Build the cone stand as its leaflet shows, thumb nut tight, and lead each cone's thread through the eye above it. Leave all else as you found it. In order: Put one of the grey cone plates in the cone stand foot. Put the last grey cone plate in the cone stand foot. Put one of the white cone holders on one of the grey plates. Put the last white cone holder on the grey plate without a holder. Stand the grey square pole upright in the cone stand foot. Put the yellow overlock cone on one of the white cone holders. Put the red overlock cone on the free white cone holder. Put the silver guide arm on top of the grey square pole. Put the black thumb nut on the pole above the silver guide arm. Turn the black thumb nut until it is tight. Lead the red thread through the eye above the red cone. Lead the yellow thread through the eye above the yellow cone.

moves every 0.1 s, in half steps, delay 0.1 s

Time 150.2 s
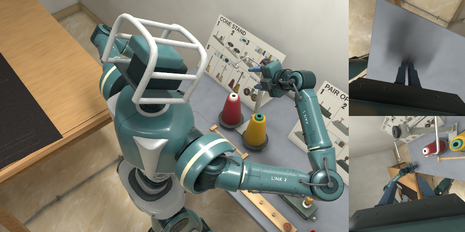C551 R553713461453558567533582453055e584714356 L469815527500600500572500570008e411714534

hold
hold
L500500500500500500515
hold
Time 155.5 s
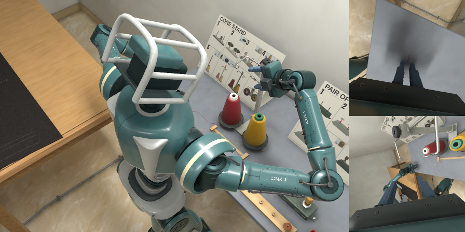C551 R553713461453558567533582453055e584714356 L469815527500600500572500570013e411714534

hold
L500500500500500500506
hold
hold
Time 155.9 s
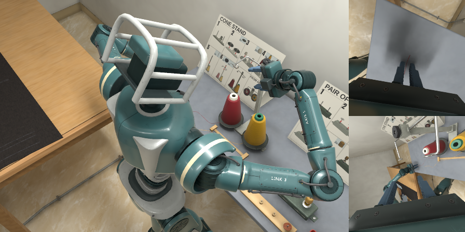C551 R553713461453558567533582453055e584714356 L469815527500600500572500570014e411714534

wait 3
L500508500
L500514500
L500512500
hold
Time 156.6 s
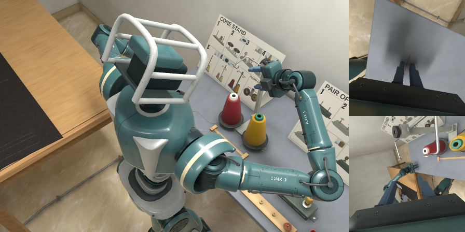C551 R553713461453557567533582453055e584714356 L469816527500600500572500570014e412714534

hold
L500504500
L500502500500500500491
hold
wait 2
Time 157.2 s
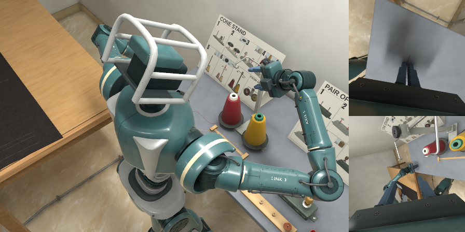C551 R553713461453558567533582453055e584714356 L469816527500600500572500570006e412714534

hold
hold
L501500502
hold
hold
L500500500
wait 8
L500498500
L500484500500508500500
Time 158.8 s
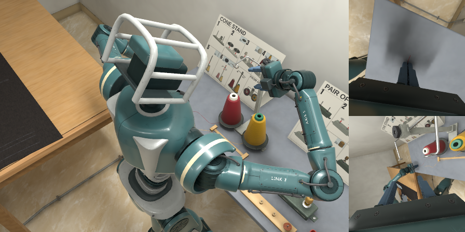C551 R553713461453558567533582453055e584714356 L470816527500600500572500570002e412714534

L500470500501518497500
L500462500499540494500
L500460500496562493500
L503460498496576493500
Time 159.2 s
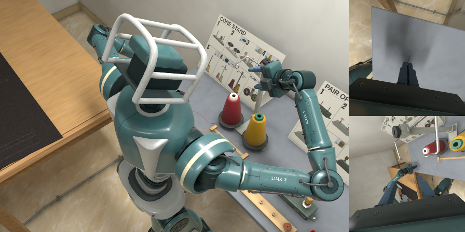C551 R553713461453557567533582453055e584714356 L469810527502600499585499553002e408713533

L506458494498582492500
L512460488501584490500
L519460484502584487500
L526464477502584487500
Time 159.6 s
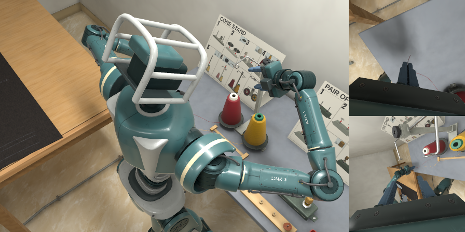C551 R553713461453557567533582453055e584714356 L471801525506600495600494497002e403711530

L530466473503582486500
L536466467504582484500
L538466466506582483500
L539466468506582483500
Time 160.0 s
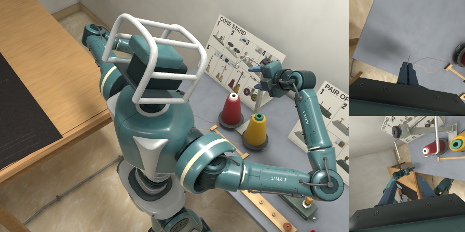C551 R553713461453558567533582453055e584714356 L478794519513599491579485441002e403710530

L538468466504582484500
L538468466504582484500
Re502500499 L537468464504582484500e528490511
L537466464506582483500e531486514
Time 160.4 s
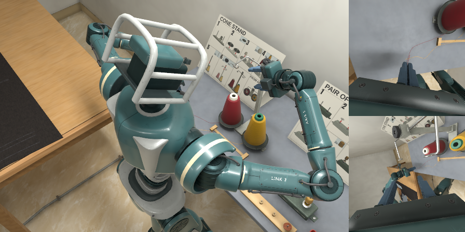C551 R553713461453558567533582453055e584714356 L486788513517598486536481409002e407710532

L535466465506582483500
L535468465506580483500
L536468467507580480500
L538466466510580478500
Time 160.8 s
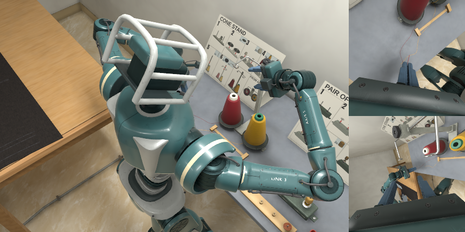C551 R553713461453558567533582453055e584713356 L494780505518596478469485406002e414708535

L538466466511580475500
L538466466513578471500e532488507
L538466466513576471500e530486508
L538466466515576470500e532488507
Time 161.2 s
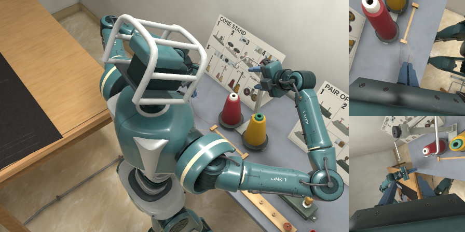C551 R553713461453558567533582453055e584714356 L502773498523594475421502438002e421706537

L538466466514578469500e531490505
L537468464514576469500e531492505
L538466466514576469500e531492505
L537466464514576469500e537492504
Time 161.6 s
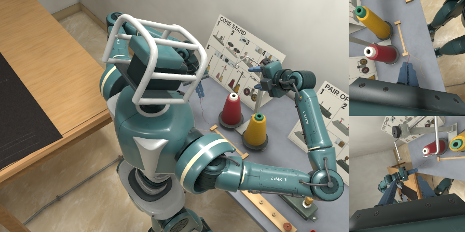C551 R553713461453558567533582453055e584714356 L511765491528591470404526491002e428703538

L536466467514576469500e534494503
L535466465514576469500e542494501
L538462466514574469500e540492502
L540448469511566472500
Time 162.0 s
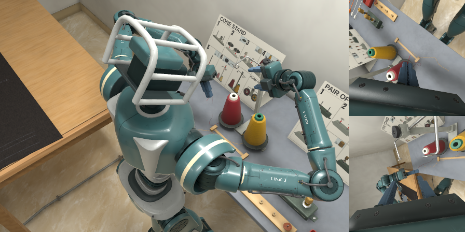C551 R553713461453558567533582453055e584714356 L519758483529588463422544545002e436702539

L543434474510554478500
L545416482507536484500
R502500503 L548406490504520491500
R511500519 L551404500501508497500
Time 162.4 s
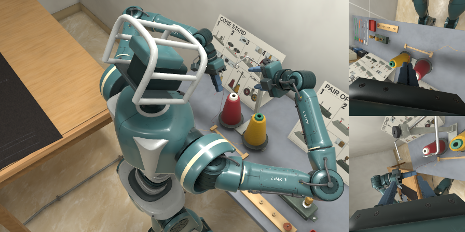C551 R553713461453558567533582453055e584714356 L528743479529587459449550570002e446698538

R518502538 L556412508e548456483
R506510550 L565436524500500500500
R488520551 L572464539
R476524549 L574486549
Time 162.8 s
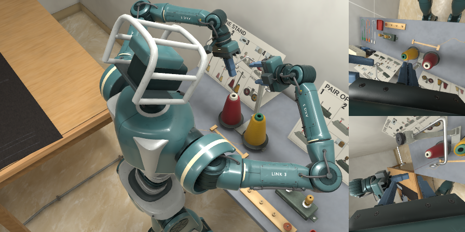C551 R555714469453558567533582453055e585714363 L541727482528587459451550572002e456690535

R469526546 L569496554
R467526545 L547502556
R468524544 L523504554
R472520540 L499504549
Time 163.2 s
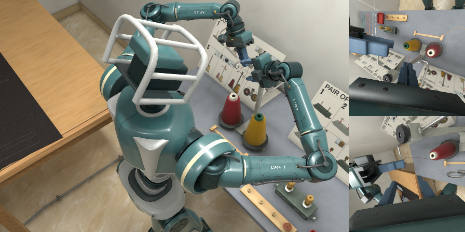C551 R548720479453558567533582452055e585716372 L553726494528587459451550572002e466691532

R477518532 L485502541
R488510519 L487502524
hold
R500500500
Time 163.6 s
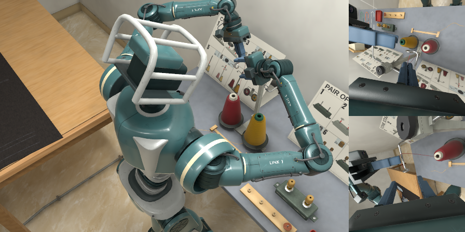C551 R544723484453558567533582452055e584717378 L551726501528587459451550572002e463693534

hold
hold
hold
hold
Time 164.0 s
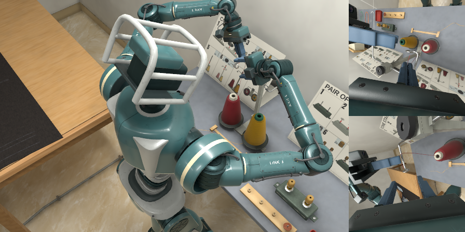C551 R545723484453558567533582453055e584717378 L551726501528587459451550572002e463693534

hold
hold
hold
R500502500500500500481
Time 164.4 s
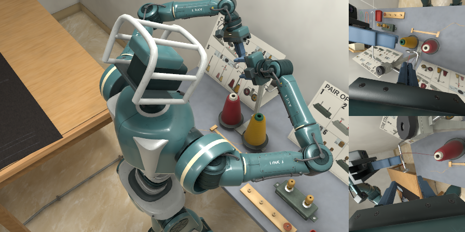C551 R544723484453558567533582453055e584717378 L551726501528587459451550572002e463693534

R500506507e501494502 L497504495
R497510514e500498507 L494508490e494496501
R497512518 L492508491
R498512515 L489504493
